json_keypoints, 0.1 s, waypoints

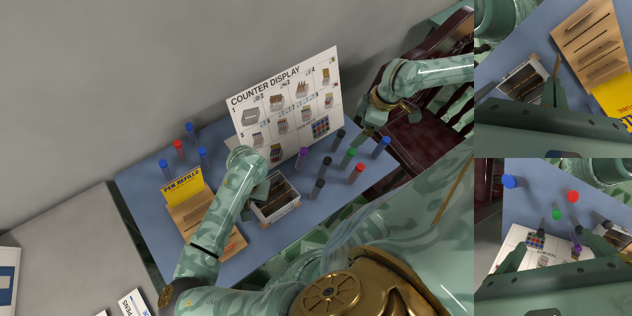R 329 -243 205, 11 8 -99, -56 83 0, 110. L 349 144 137, 0 0 -100, 75 66 0, 2. Base. Camera 103 323 893, 43 -27 -86, -56 -83 -2
{"right": {"points": [315.6, -252.4, 323.5, 365.8, -296.6, 204.5, 292.6, -189.2, 204.7]}, "left": {"points": [348.5, 143.6, 257.2, 356.9, 150.7, 137.2, 340.5, 136.3, 137.2]}, "base": [0.0, 0.0, 0.000]}

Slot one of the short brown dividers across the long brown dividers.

{"right": {"points": [315.1, -254.2, 322.8, 365.4, -296.7, 203.3, 292.8, -188.9, 205.1]}, "left": {"points": [345.8, 75.1, 264.5, 350.5, 84.1, 144.6, 342.2, 66.0, 144.5]}, "base": [0.1, -0.1, 0.000]}
